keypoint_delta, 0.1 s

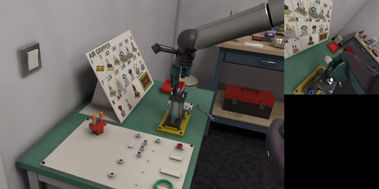R 153 437 944, 1 100 -1, 4 1 100, 0, tips 15 37 124, 24 53 125, 6 52 125, -10 40 59, -21 40 53. Base. Camera 588, 3 46 89, 100 -6 0

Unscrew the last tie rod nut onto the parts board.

R501499498506501507491501496t501512496i499495498m500497498r500501498l500500499 B500500500
